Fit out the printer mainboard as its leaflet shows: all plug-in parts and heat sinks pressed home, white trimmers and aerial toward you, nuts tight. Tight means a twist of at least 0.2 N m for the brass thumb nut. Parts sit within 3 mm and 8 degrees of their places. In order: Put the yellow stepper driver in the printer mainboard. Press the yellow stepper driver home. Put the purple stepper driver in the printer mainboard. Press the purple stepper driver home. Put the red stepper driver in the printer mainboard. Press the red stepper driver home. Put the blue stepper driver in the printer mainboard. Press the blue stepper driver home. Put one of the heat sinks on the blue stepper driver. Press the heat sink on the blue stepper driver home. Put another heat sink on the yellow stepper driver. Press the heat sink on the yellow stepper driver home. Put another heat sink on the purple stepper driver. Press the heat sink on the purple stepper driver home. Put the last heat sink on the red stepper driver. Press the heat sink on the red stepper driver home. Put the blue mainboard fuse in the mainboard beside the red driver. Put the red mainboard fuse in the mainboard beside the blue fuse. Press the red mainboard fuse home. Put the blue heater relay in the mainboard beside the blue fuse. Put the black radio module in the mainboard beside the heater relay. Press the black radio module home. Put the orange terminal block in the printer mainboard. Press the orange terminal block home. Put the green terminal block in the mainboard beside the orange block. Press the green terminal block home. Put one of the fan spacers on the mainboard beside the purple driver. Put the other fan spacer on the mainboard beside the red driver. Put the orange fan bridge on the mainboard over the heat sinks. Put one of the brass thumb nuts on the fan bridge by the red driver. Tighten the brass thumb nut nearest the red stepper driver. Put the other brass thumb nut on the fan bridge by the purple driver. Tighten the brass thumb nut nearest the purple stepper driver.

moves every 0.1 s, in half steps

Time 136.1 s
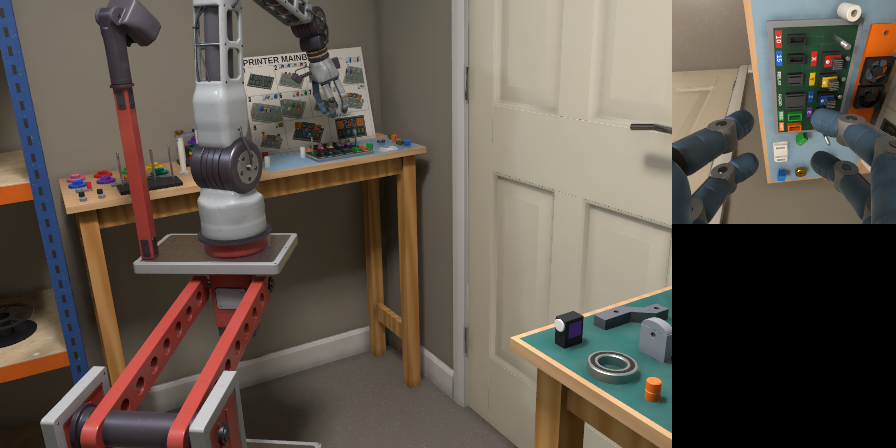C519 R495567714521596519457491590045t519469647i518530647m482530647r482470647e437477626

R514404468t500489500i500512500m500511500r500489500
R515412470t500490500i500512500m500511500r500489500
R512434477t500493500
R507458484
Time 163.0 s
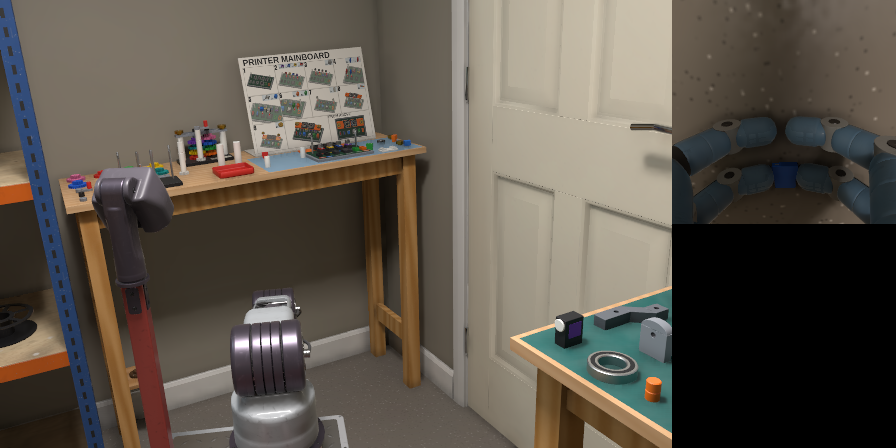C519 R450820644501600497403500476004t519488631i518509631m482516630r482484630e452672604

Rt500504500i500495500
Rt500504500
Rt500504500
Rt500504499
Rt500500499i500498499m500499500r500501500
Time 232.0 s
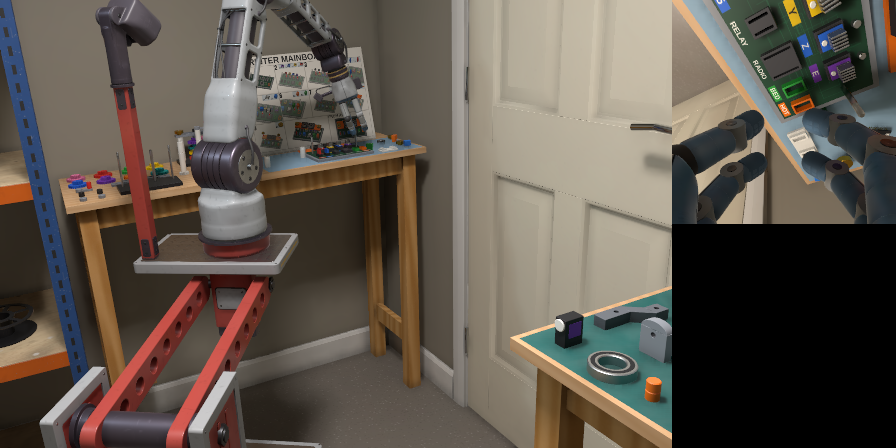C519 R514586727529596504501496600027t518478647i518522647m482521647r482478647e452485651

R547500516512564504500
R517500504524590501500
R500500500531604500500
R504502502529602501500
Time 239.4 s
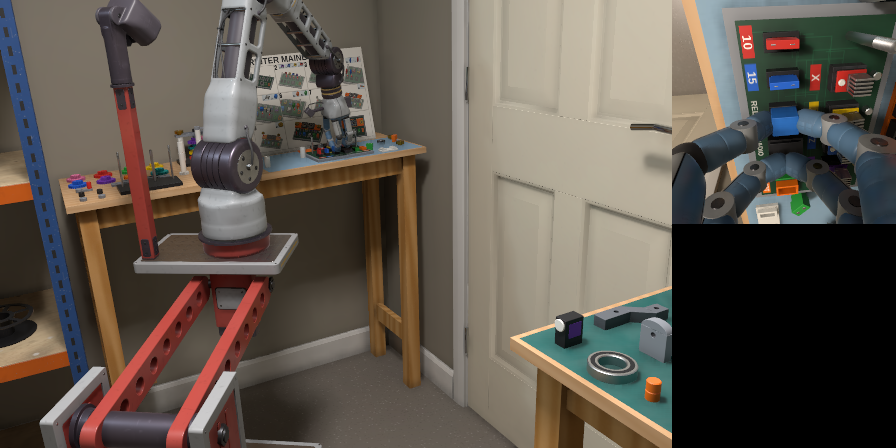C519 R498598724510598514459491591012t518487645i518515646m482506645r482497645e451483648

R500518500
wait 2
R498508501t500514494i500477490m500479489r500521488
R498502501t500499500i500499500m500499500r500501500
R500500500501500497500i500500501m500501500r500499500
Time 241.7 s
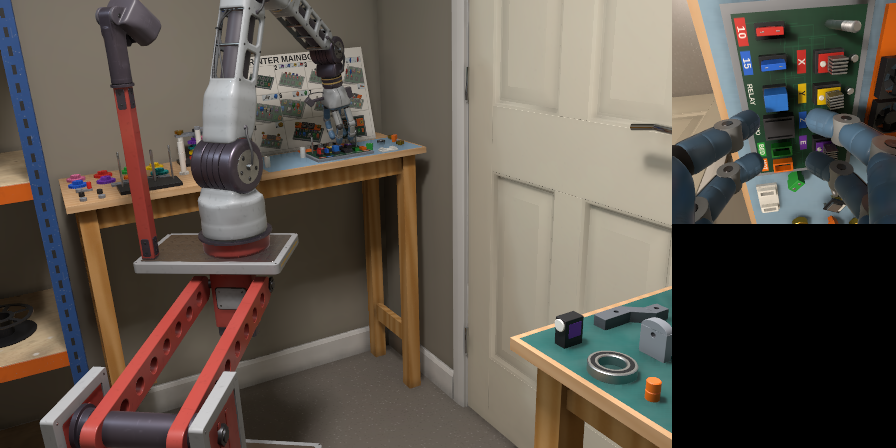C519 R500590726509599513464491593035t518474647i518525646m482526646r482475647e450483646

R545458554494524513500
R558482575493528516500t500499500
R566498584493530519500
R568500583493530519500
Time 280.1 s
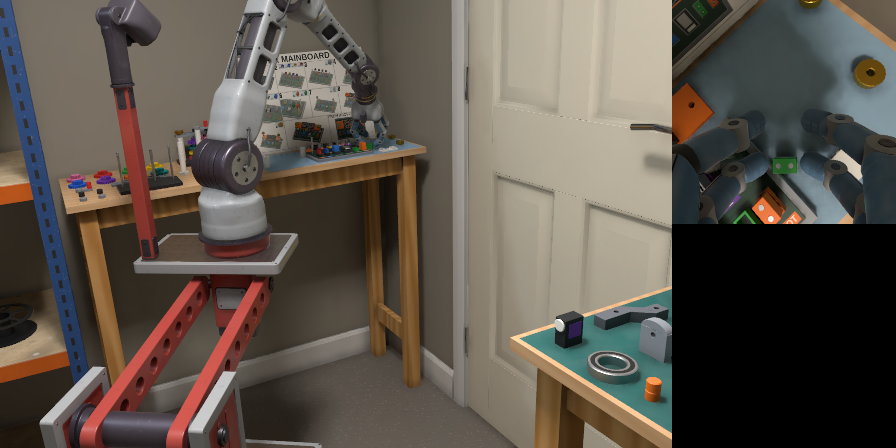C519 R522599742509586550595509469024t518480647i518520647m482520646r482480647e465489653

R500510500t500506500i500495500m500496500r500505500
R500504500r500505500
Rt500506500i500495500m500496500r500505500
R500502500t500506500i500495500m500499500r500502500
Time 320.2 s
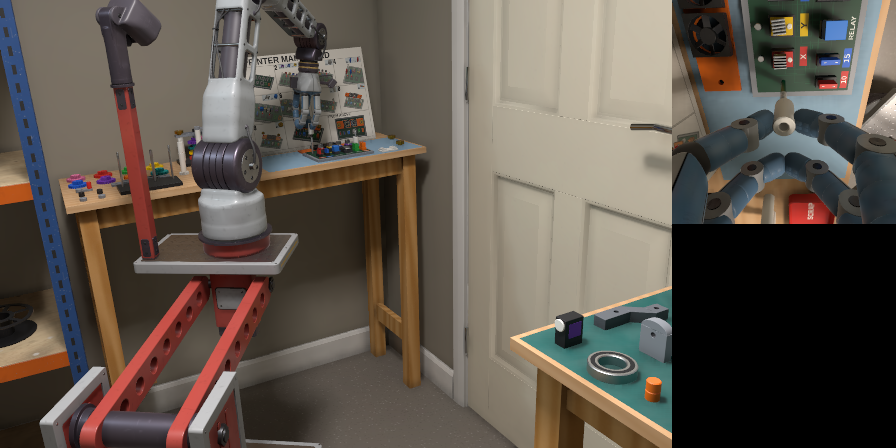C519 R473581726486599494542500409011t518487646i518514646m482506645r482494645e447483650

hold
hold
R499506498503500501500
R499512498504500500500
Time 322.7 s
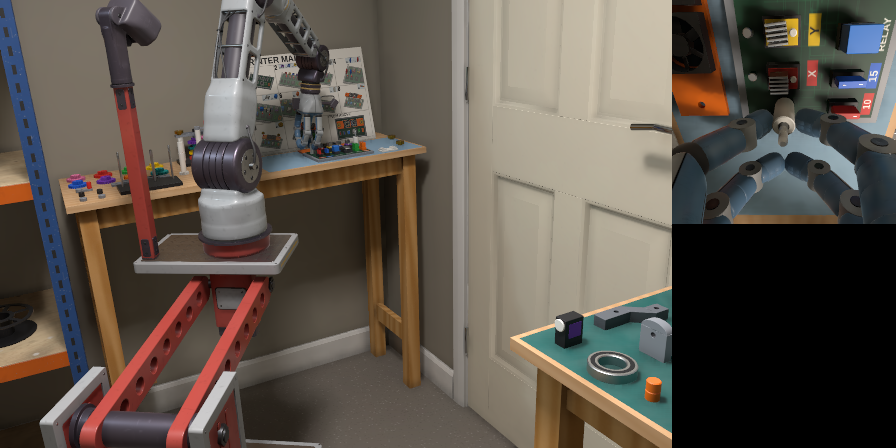C519 R473596726486599496542502409014t518485647i518516647m482508646r482493646e449485655

hold
Rt500495500i500505500m500505500r500495500
Rt500495500i500505500m500510501r500490501
Rr500490501
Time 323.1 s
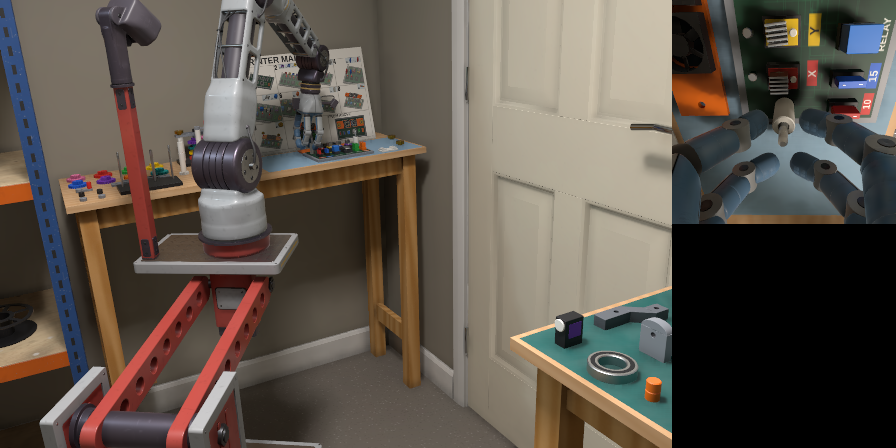C519 R473596726486599496542502409023t518481646i518520646m482514646r482486646e449485655

Rt500499500i500501500m500507501
Rt500501500i500499500
hold
hold
R500484500t500496500i500504500m500505500r500495500
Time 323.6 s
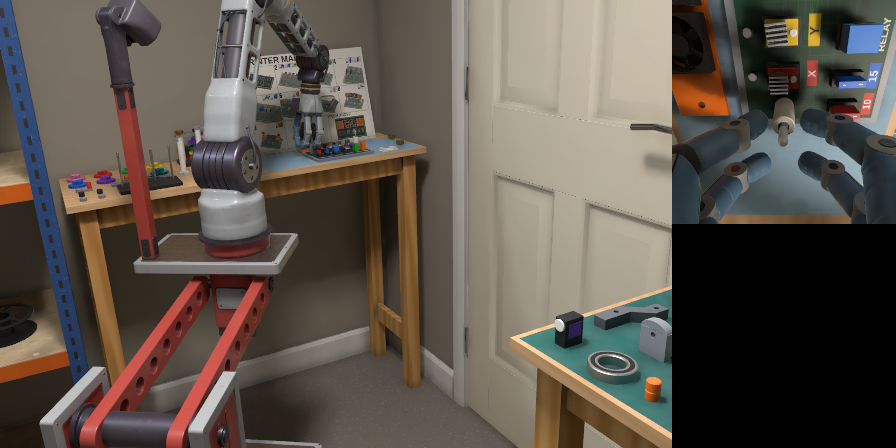C519 R473596726486599496542502409022t518481646i518519646m482519647r482482646e449485655

R500468500500498500500t500492500i500507500m500508500r500492500
R503454505502490499500t500489500i500510500m500511500r500489500
R507452515503482498500t500489500i500511500m500511500r500488500
R510460524505472497500t500489500i500512500m500512500r500488500
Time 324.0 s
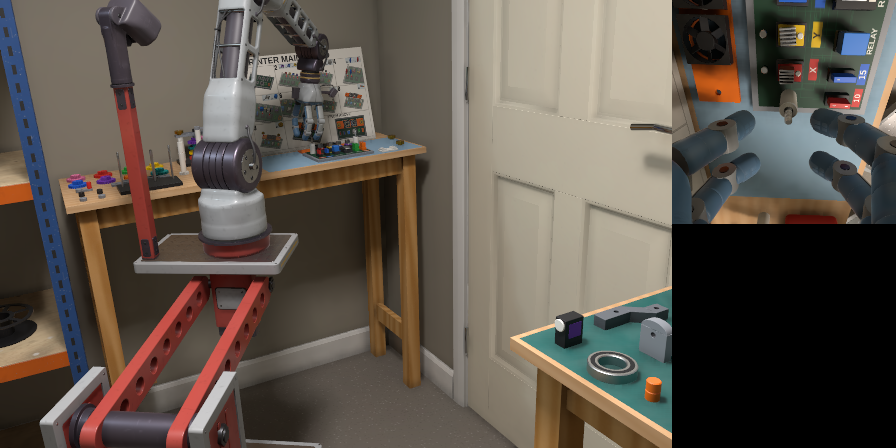C519 R474588727487599496548503412043t518470646i518529646m482529647r482471646e448484652

R514474531504466495500t500489500i500512500m500512500r500488500
R519488538504466495500t500489500i500512500m500512500r500488500
R518494541505466497500t500489500i500512500m500512500r500488500
R518498541505464497500t500489500i500511500m500511500r500489500
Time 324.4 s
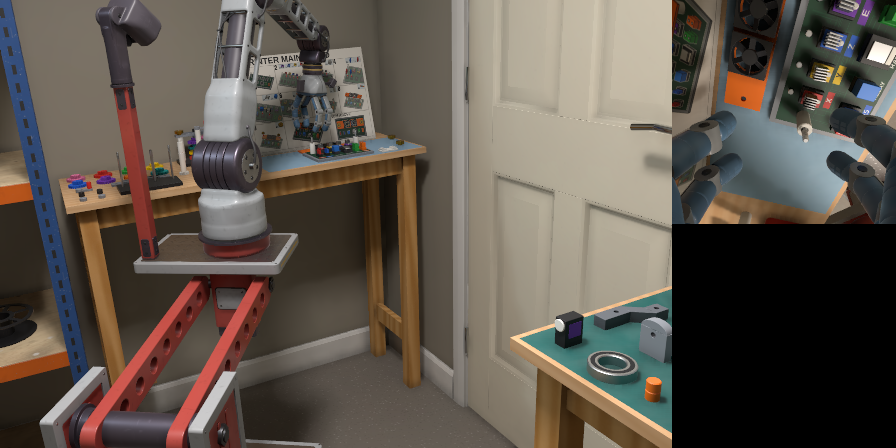C519 R478584735491600497569504428072t518456646i518543646m482543647r482456647e449486656

R518500536504458495500t500489500i500511500m500511500r500489500
R512502523505434497500t500493500
R502500508507406500500
R500498500508392502500
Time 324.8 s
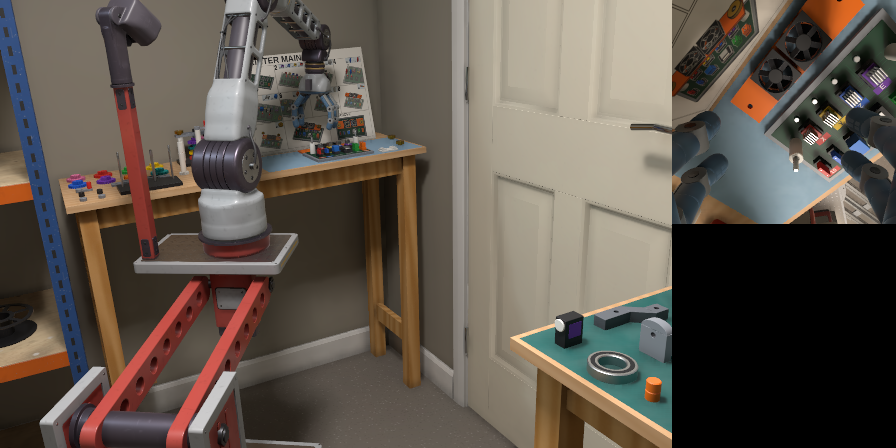C519 R480584740493600497595505470092t518446647i518554646m482554647r482446647e450488660

R500500500508390502500
R500500500508390502500
R500500500508390502500
R500500500507390503500
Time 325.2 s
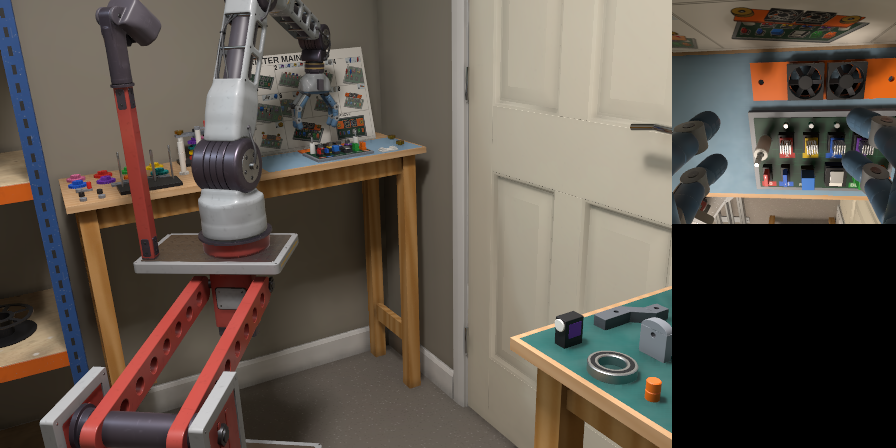C519 R480584740494600498586506550093t518446647i518554646m482554647r482446647e450488660

R500500500507390503500
R500500500508388502500
R500500500508388502500
R500500500507390503500
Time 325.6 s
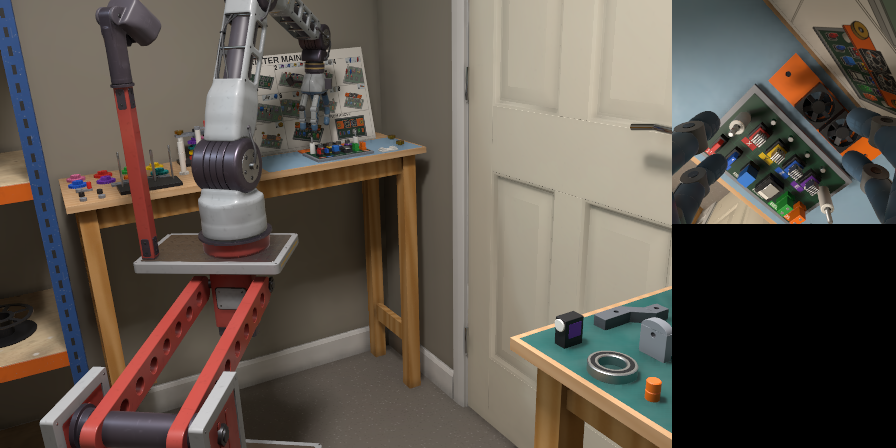C519 R480584740493600498520503598093t518446647i518554646m482554647r482446647e450488660

R500500500507390503500
R500500500508390502500
R500500500508390502500
R500500500507390500500
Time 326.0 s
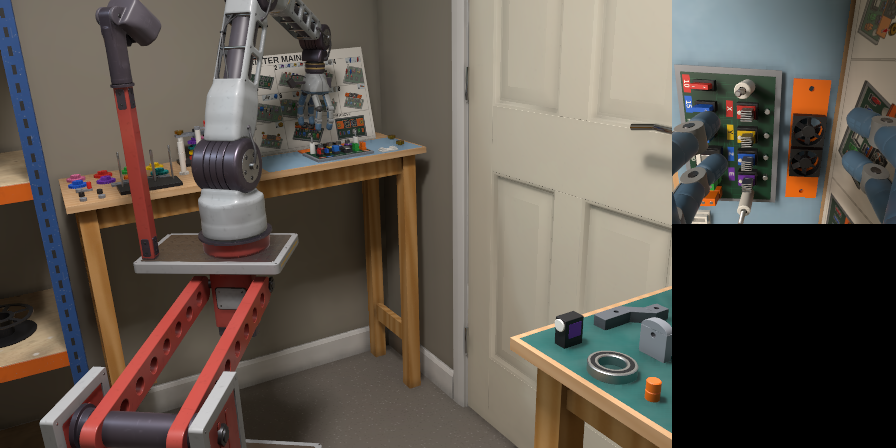C519 R480584740493600498442498581093t518446647i518554646m482554647r482446647e450488660

R500500500507390500500
R500500500508388502500
R502500503507394503500
R508500516504422500500
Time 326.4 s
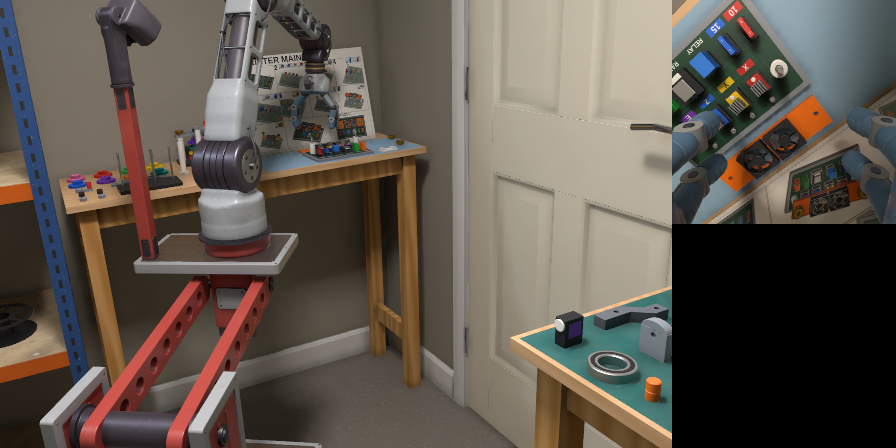C519 R480584741493600498401493513093t518446647i518554646m482554647r482446647e450488660

R513502529504452495500
R516506537504464495500
R518510536502466496500
R517518532502468496500
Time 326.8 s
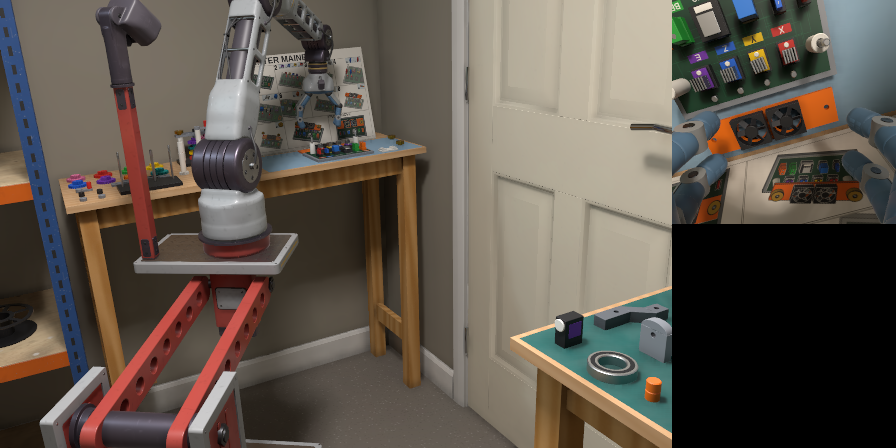C519 R484585748496600498402496480093t518446647i518554646m482554647r482446647e452491666

R512526528503470493500
R507536519503472493500
R504542510502474496500
R501540502
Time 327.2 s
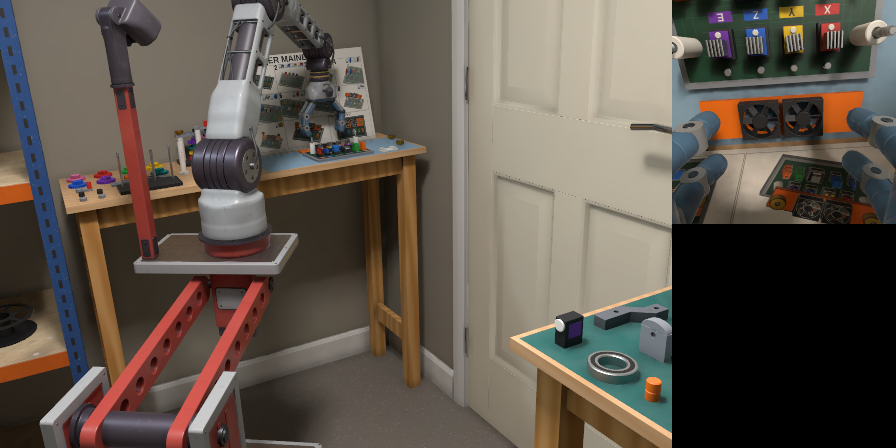C519 R486592752500600500409500459093t518446647i518554646m482554647r482446647e453494671

R500532500502496499500
R500518500
hold
hold
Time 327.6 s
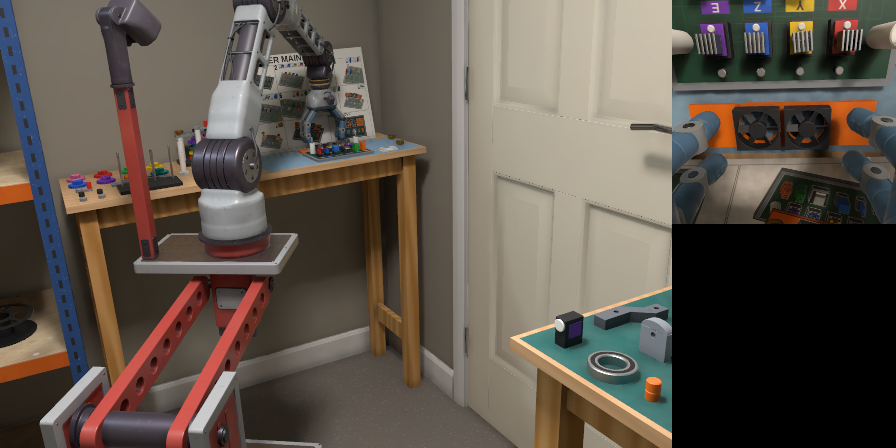C519 R486597752500600500409500458093t518446647i518554646m482554647r482446647e454495672

hold
R501514502
R503528501
R503528501
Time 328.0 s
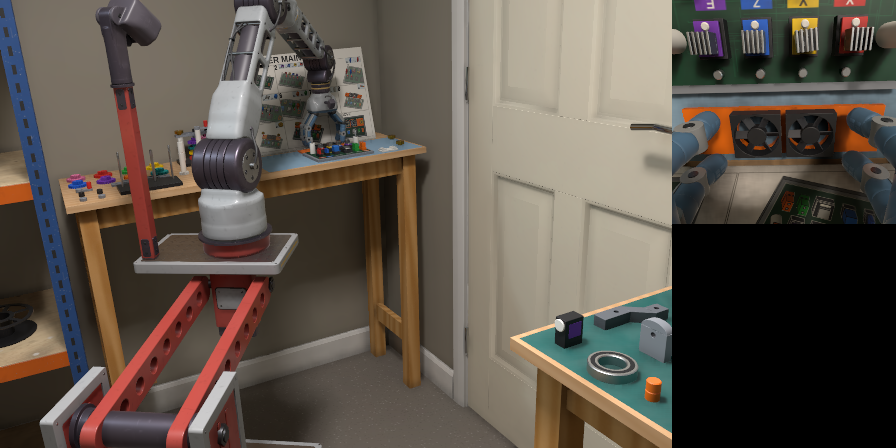C519 R486600752500600500409500458093t518446647i518554646m482554647r482446647e454496673

R500518500t500505500i500498500m500499500r500502500
R500510500t500508500i500494500m500496500r500505500
R500504500r500505500
Rt500502500i500494500m500496500r500505500
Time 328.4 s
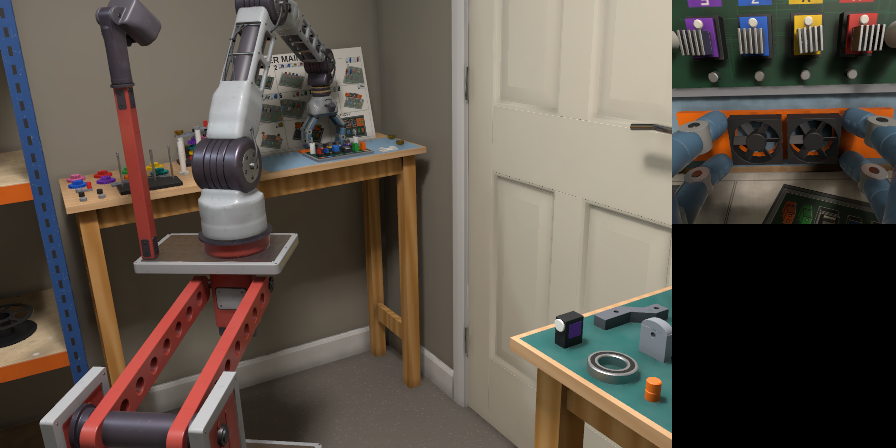C519 R486602752500600500409500458082t518452647i518550646m482551647r482451647e455497674

Rt500496500i500494500m500495500r500505500
Ri500499500m500495500r500505500
Rm500495500r500501500
Rm500495500
Rt500506500i500492500m500494500r500507500
Rt500511500i500485500m500487500r500514500
Rt500514500i500480499m500481499r500521499
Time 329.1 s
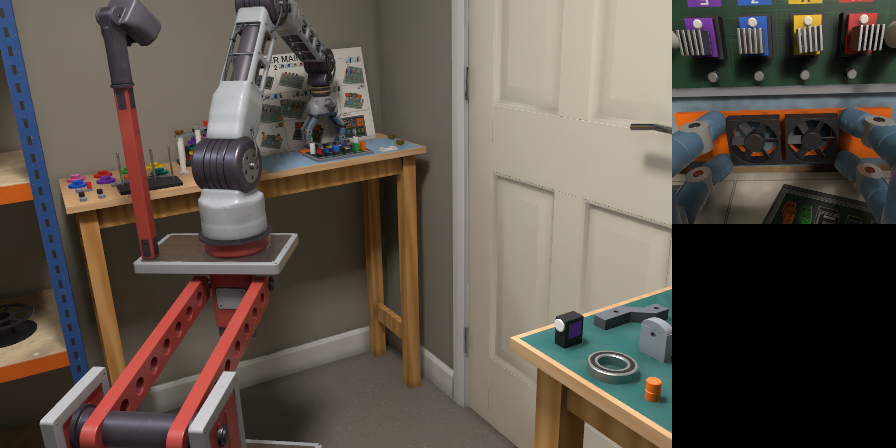C519 R486602752500600500409500458080t518451647i518547646m482547647r482451646e455497674

R500498500
R500490500
R500476500
R499452498
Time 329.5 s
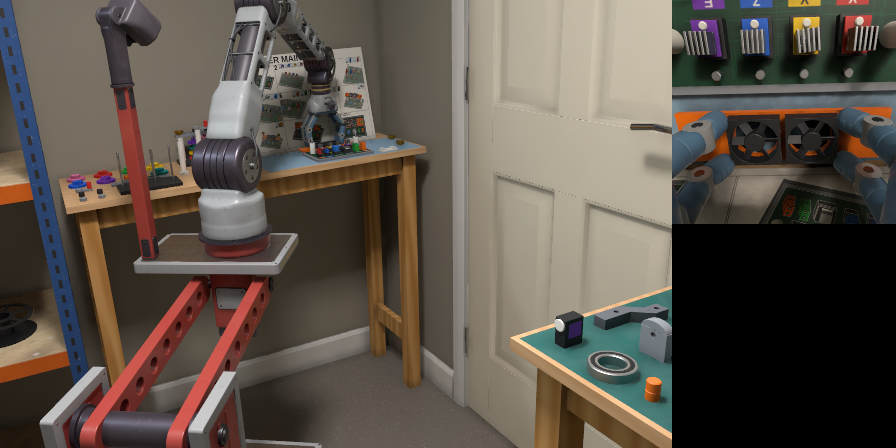C519 R486600752500600500409500458079t518452647i518547646m482547647r482452647e454496673

R501432494
R510432475
R522446451
R529468437
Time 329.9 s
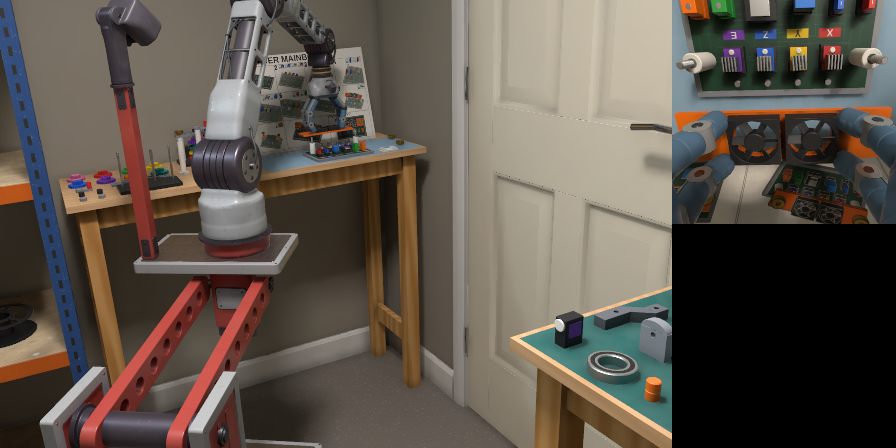C519 R488586747500600501409501458079t518452647i518547646m482547647r482452647e453491665

R530488434
R523498450
R513500468
R505502485
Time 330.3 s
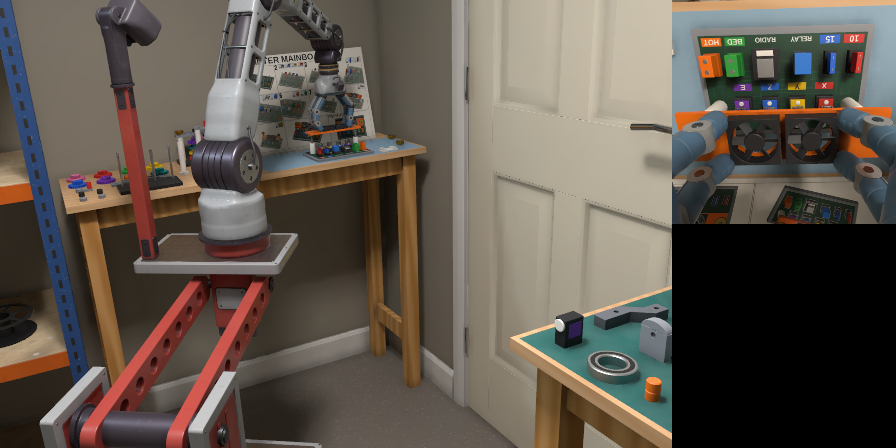C519 R493585736500600501409500458079t518452647i518547646m482547647r482452647e453487657

R502500496
hold
hold
R500504500
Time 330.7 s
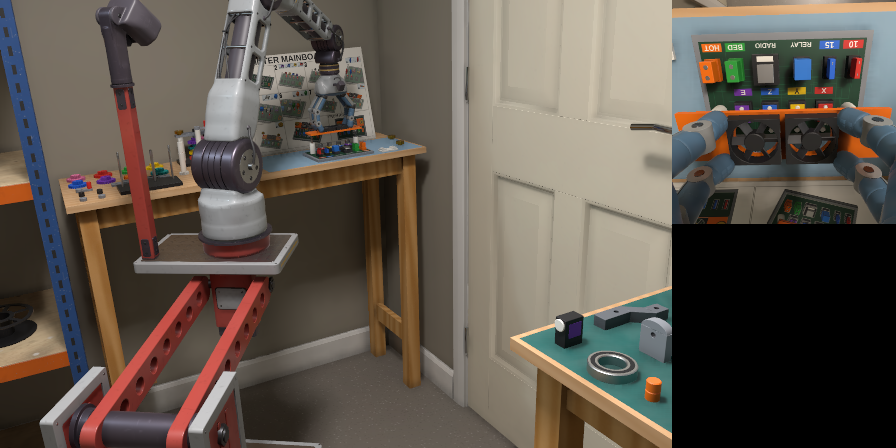C519 R494585736500600500409500458079t518452647i518547646m482547647r482452647e453487657

R500510500497500499500
R500510500
R498508501
R500506500
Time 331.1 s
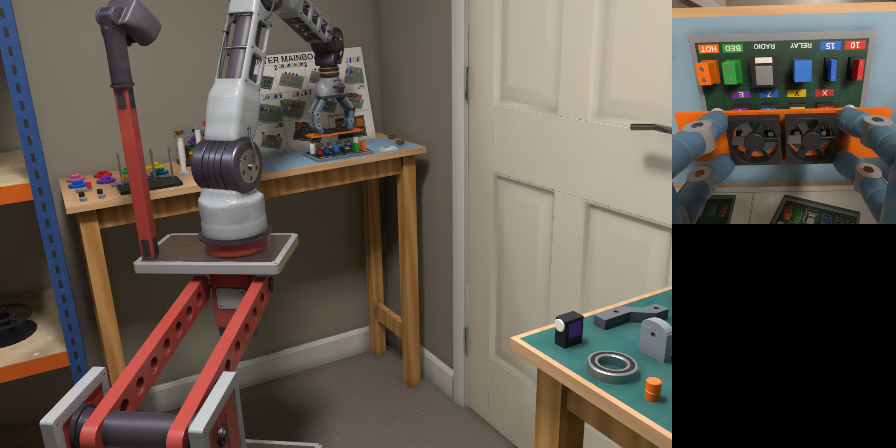C519 R493587736500600499409500458079t518452647i518547646m482547647r482452647e453488658

R500508500
R500512500
R500518500
R500518500
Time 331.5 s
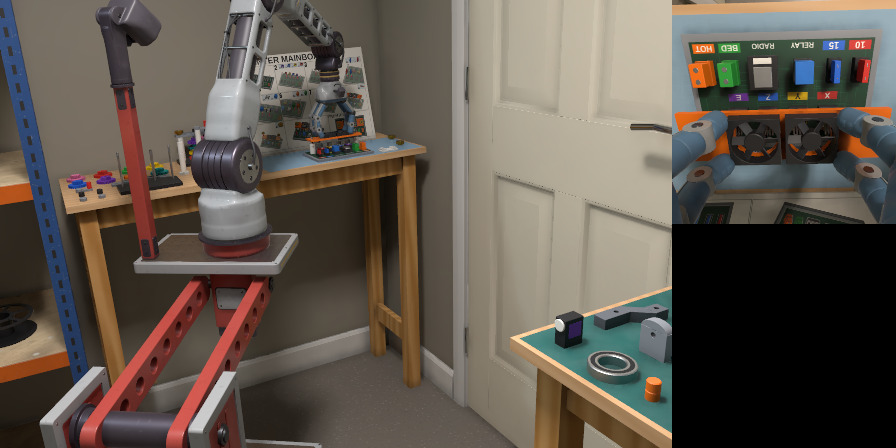C519 R494590735500600499409500458079t518452647i518547646m482547647r482452647e454488659

R500512500
R500506500
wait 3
Rt500506500i500491500m500491500r500510500
Rt500499500i500500501m500500501r500500501
Ri500501500m500501500r500499500
Rt500499500
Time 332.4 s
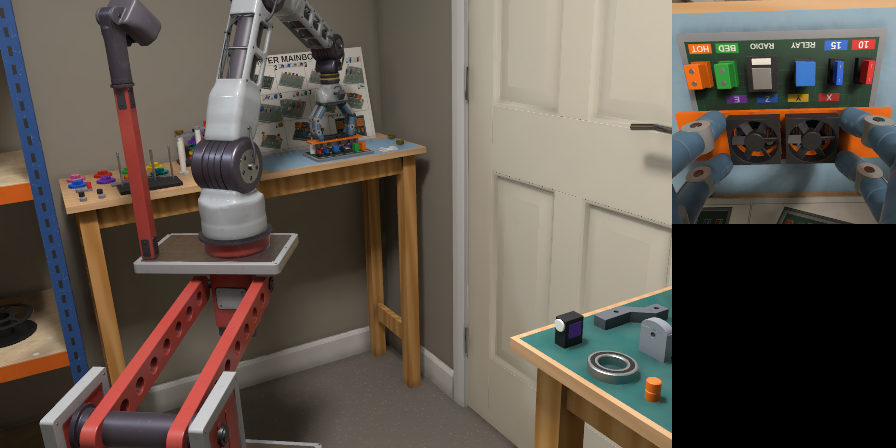C519 R494591736500600499409500458083t518450647i518548647m482549647r482450647e454489660

Ri500500499m500501500r500499500
Rt500499500i500501500m500501500r500499500
Rt500496500i500504500m500504500r500496500
Rm500503500r500497500
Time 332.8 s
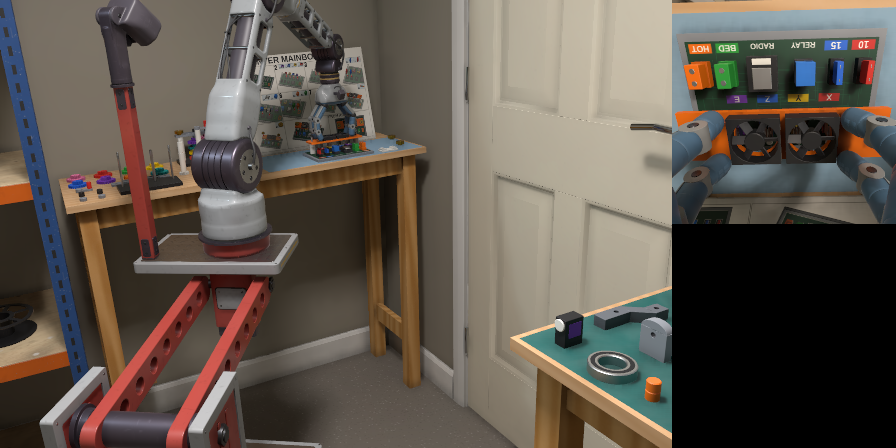C519 R494591736501600499409500458087t518447647i518551646m482551647r482448647e454489660

Rt500498500i500503500m500503500r500498500
hold
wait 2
R500488500t500506500i500496500m500497500r500503500
R506474501t500509500i500493500m500494500r500506500
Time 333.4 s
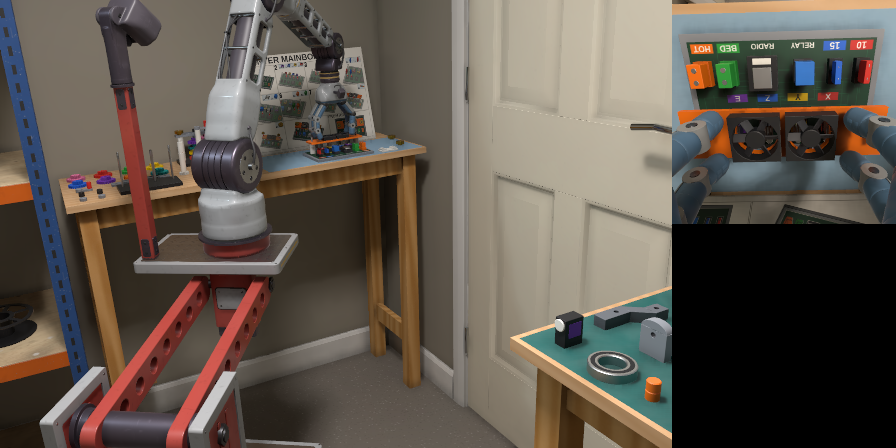C519 R494590735500600499409500458085t518450647i518551646m482551647r482448647e454488659

R531466509t500511500i500490500m500491500r500509500
R561470519t500508500i500489500m500489500r500511500
R581482525t500505500i500488500m500489500r500511500
R590494527t500504500i500488500m500489500r500512500
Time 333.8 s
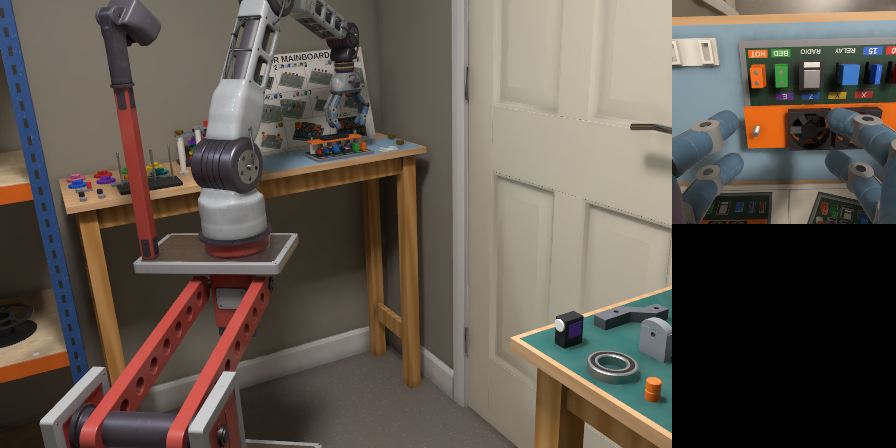C519 R507584740500600499409500458062t518460647i518537646m482539647r482461647e459491662

R595500528t500505500i500488500m500488500r500512500
R595502528502500499500t500507500i500488500m500488500r500512500
R594502527t500509500i500488500m500488500r500512500
R592500528t500510500i500488500m500488500r500512500
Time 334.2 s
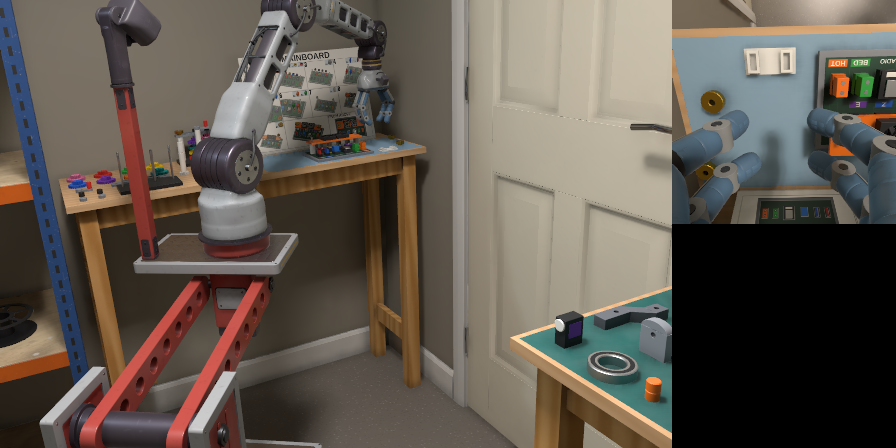C519 R528584746500600500409500458039t518469647i518523647m482525647r482475647e471501671

R593506529t500511500i500495500m500493500r500507500
R588516528t500511500i500495500m500494500r500506500
R564542519t500502499i500499499m500498499r500502499
R540562511t500504499i500491498m500491498r500509498
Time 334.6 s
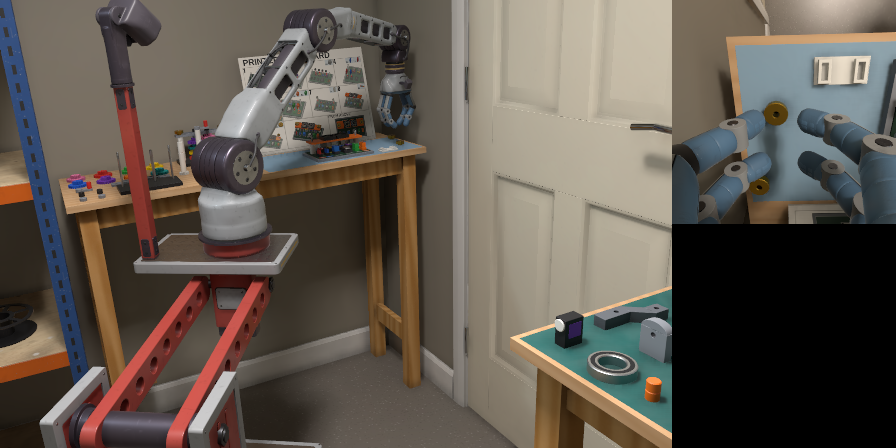C519 R544591751500600500409500458023t518478647i518517646m482518647r482482646e483514679

R518556506i500499500m500498500r500502500
R506538501t500504500i500500501
R500518500t500499500i500501500m500501500r500499500
Rt500504499i500493498m500493498r500507498
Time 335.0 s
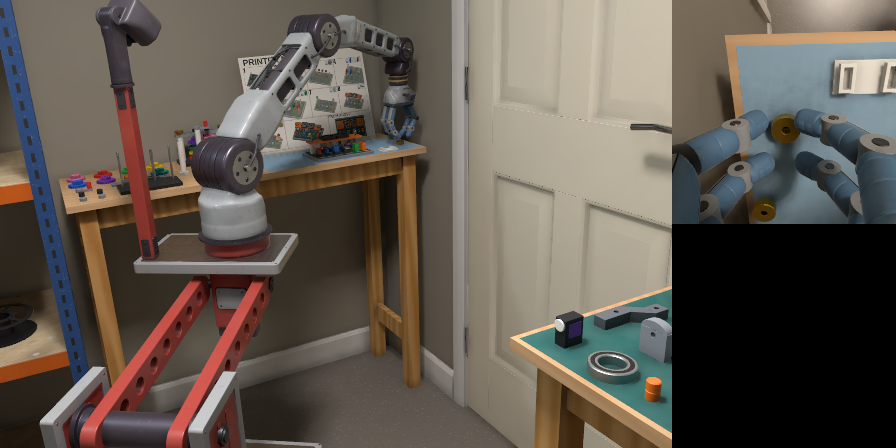C519 R546598751500600500409500458018t518481646i518515646m482515646r482485646e485517680

Rt500501500i500501500m500501500r500499500
Ri500500501m500499500r500501500
Rt500499501i500504501m500504501r500496501
Ri500499500m500501500r500501500
Rt500502500i500501500m500502500r500498500
Rt500502500m500501500
Rr500498501
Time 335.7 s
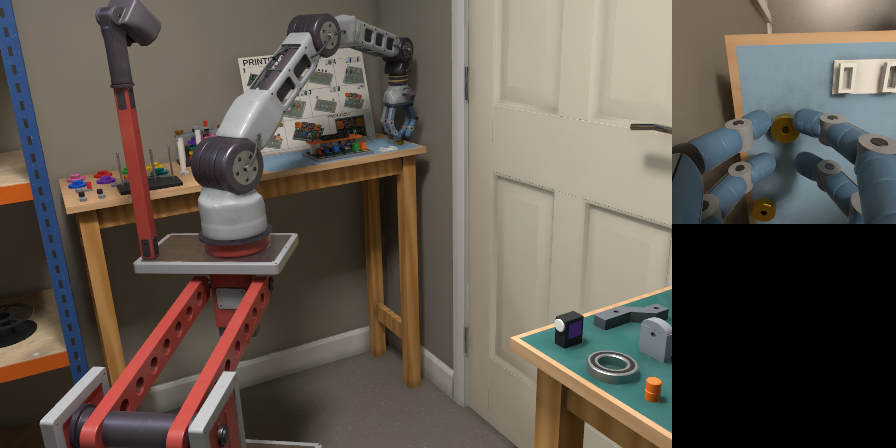C519 R545598751501600500409500458015t518484646i518515646m482516646r482484646e485517680

R500502500
R499512498
R499526498
R499526498
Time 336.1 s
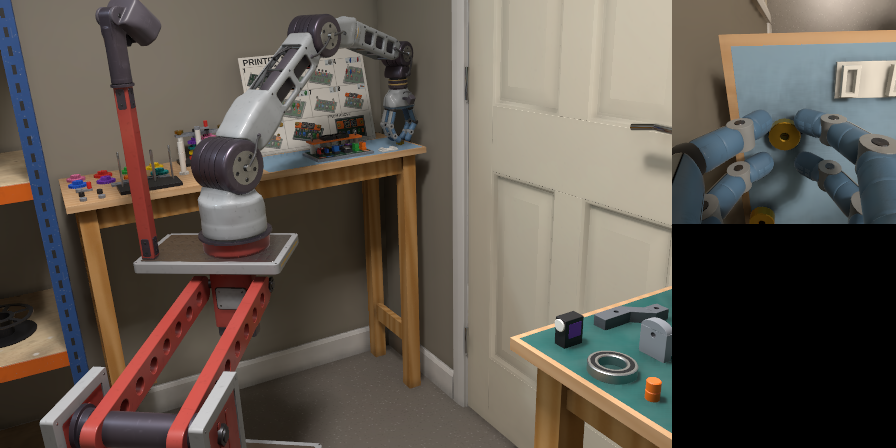C519 R545601751501600500409500458015t518484647i518515646m482516646r482483647e486518680

R499520498t500501500i500499500r500502499
R500510500t500505500i500496500m500496500r500506499
R501506502
Rt500505500i500496500r500504500
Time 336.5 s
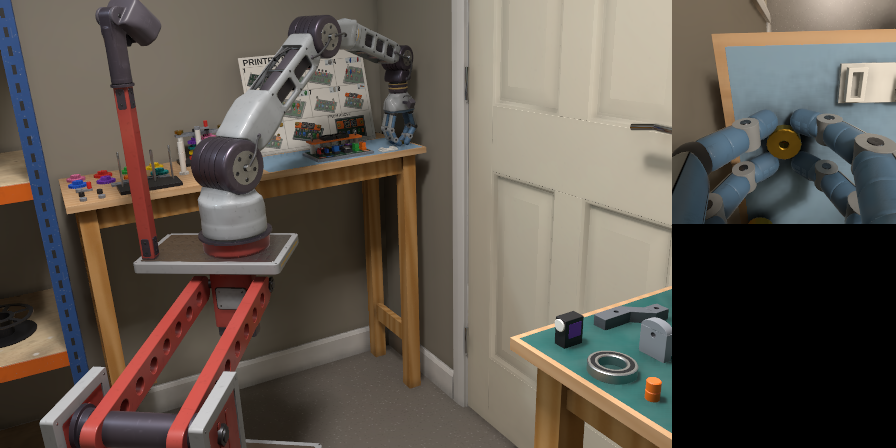C519 R545603751501600500409500458008t518489647i518512646m482513646r482488646e486518681

Rt500505500i500496500m500496500r500504500
Rt500505500i500496500m500496500r500504500
Rt500505500i500496500m500496500r500504500
Ri500495500m500496500r500504500
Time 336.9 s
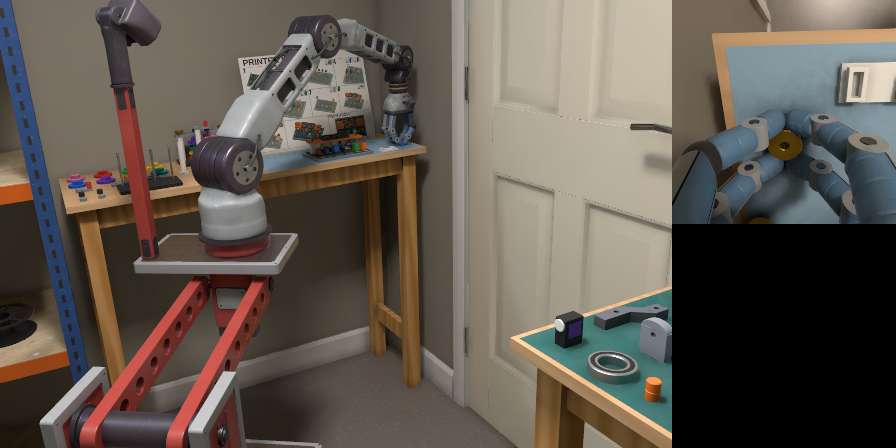C519 R545603751501600500409500458000t518494647i518509647m482509646r482492647e486518681

Ri500495500m500496500r500499500
Ri500498499m500499499r500501499
Rt500507497i500492496m500493497r500508497
R500500500t500511495i500486493m500488494r500515494
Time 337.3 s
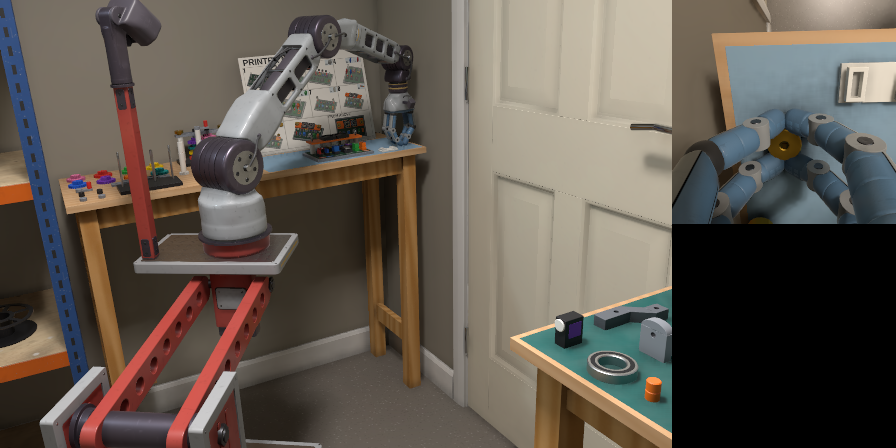C519 R545603751501600500409500458000t519495647i518507647m482507646r482494646e486518681

R499486498t500513493i500482491m500484492r500517492
R499466498t500512494
R499436498500498500500i500483492
R493416497501494502500
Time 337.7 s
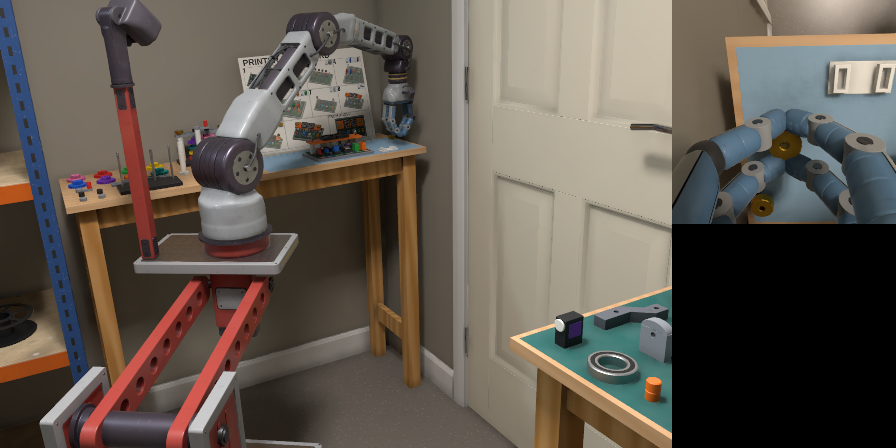C519 R545593751500600500410500457000t519496646i518507646m482506646r482495646e485516680

R464424487500490500500
R430448478500484500500m500488494
R408472472500482500500
R402490467498482501500
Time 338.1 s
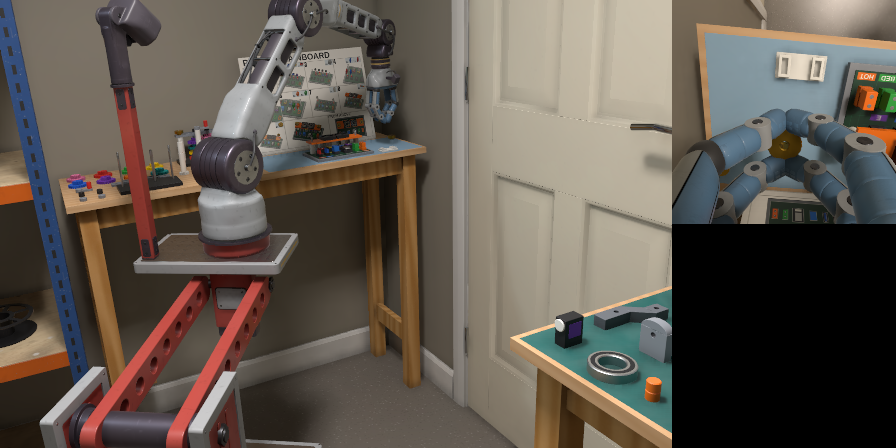C519 R529584746501600500415501447000t519496646i518507646m482504645r482497645e475504673

R396498465498480501500
R396500465500480500500
R396500465500482500500
R398500464498482501500
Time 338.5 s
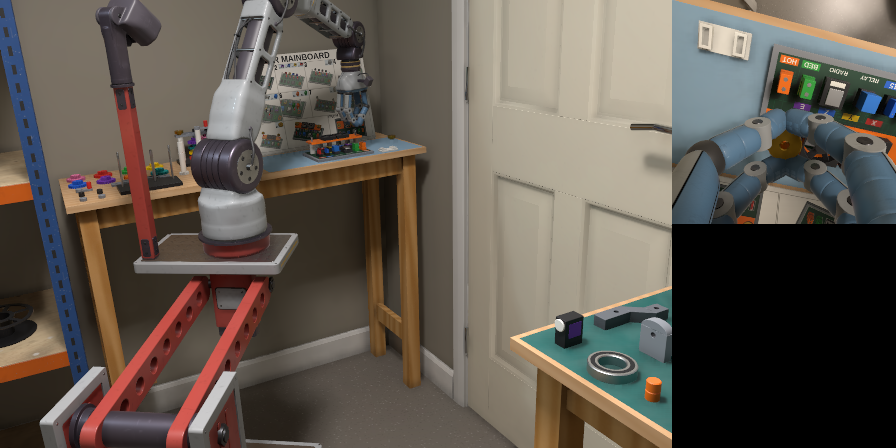C519 R507584738501600500424501435000t519496646i518507646m482504645r482497644e461492662

R399500466498482501500
R399500466500482500500
R399500466500482500500
R406502469498482501500
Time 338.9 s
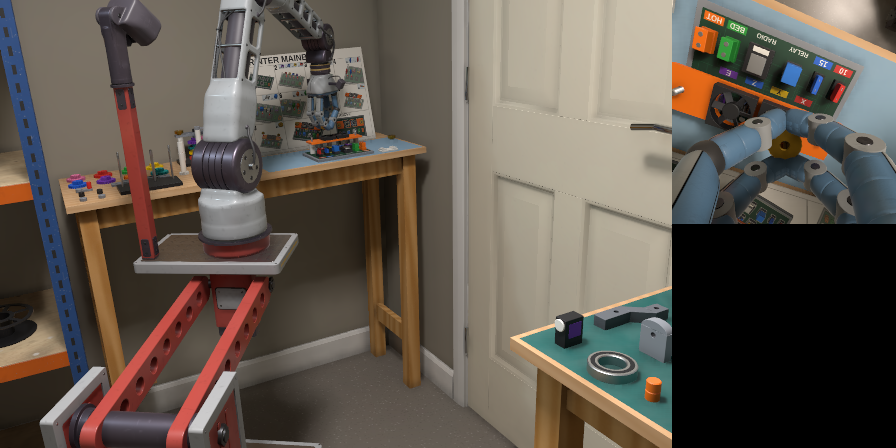C519 R485584730502600500434501425000t519496646i518507646m482504645r482497644e449485652

R430510478499486503500
R458514486501492502500
R481510493
R493504497498500501500
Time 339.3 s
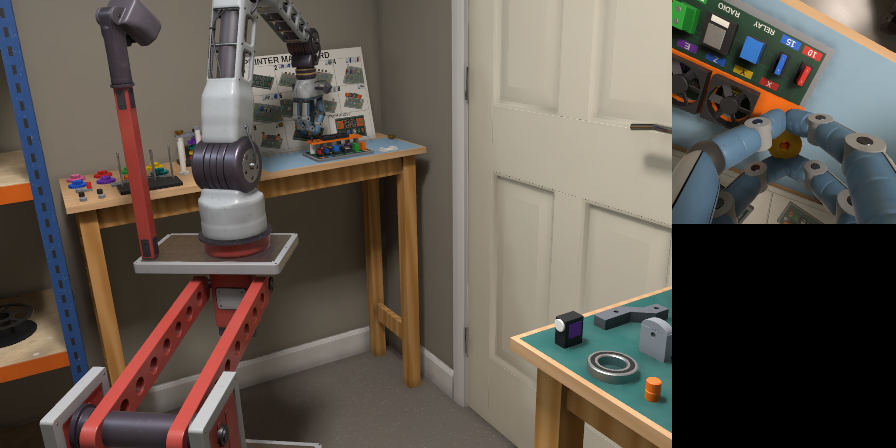C519 R477586728501600501438501422000t519496646i518507646m482504645r482497644e445482648

hold
hold
R502506503
R504512502
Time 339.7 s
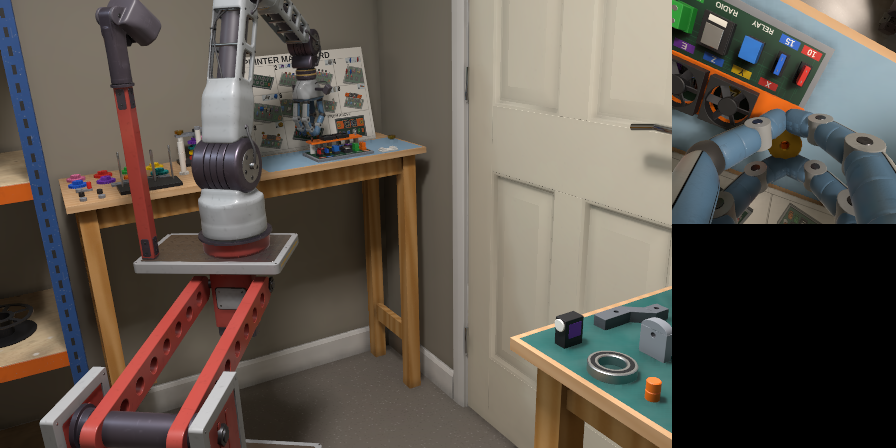C519 R477587728501600500438500422000t519496646i518507646m482504645r482497644e445483649

R503510501
R500506500
R500506500
R500508500
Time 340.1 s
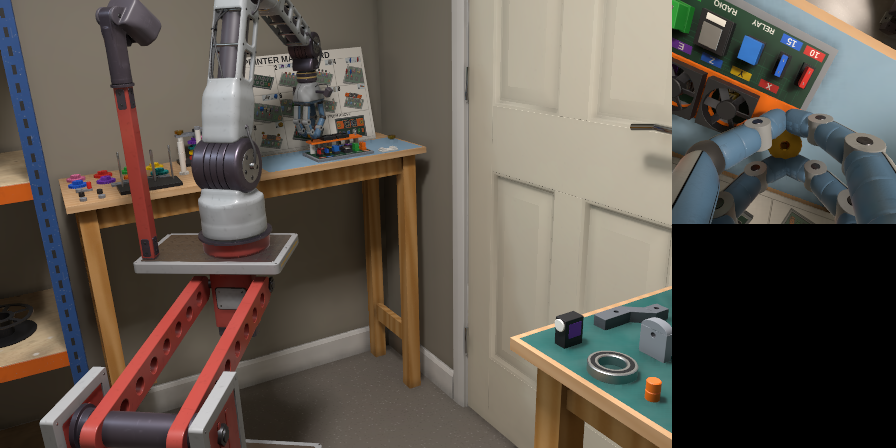C519 R477589728501600500438500422000t519496646i518507646m482504645r482497644e445483650

R500508500
R500510500
R500508500
hold
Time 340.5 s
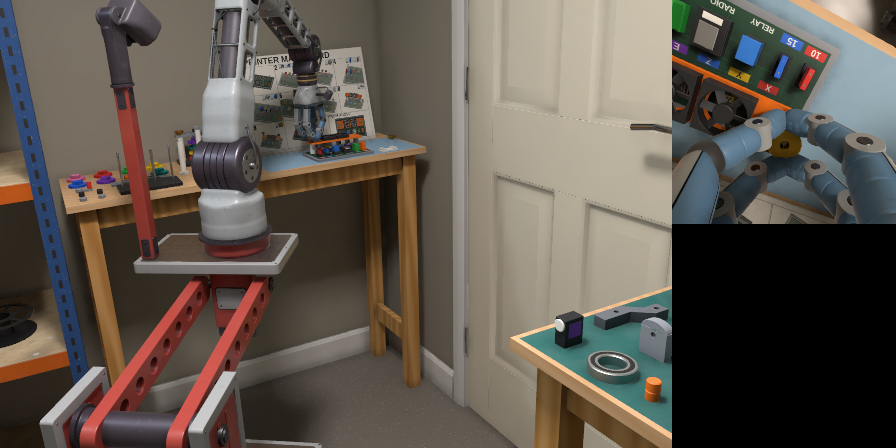C519 R477591728501600500438500422000t519496646i518507646m482504645r482497644e446483650

R500502500
hold
hold
R500500500500544500500t500508497i500488495m500492497r500507497
R500500500501590502500i500489495
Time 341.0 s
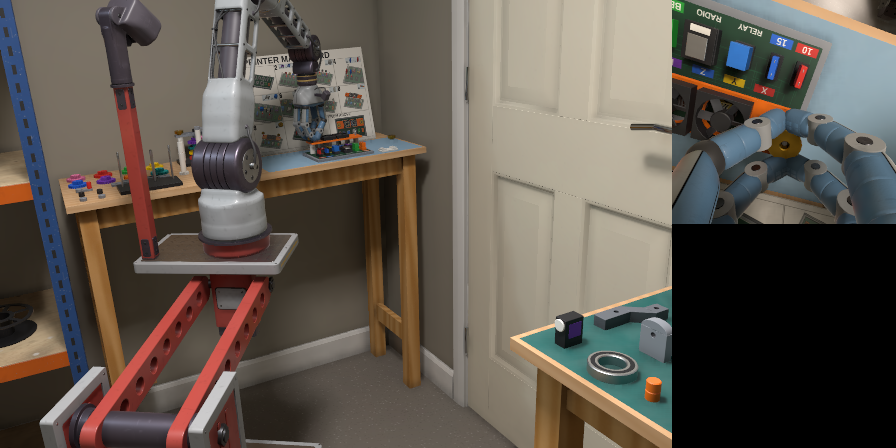C519 R477591728501600500422500438000t519496647i518507646m482505645r482498644e446483650

R500500500501608502500i500488495m500492496r500507497
R500502500500610500500t499509495i500486494m500490495r500509496
R500502500500610500500t499510494i500485493m500489494r500510495
R500500500500610500500t499510495
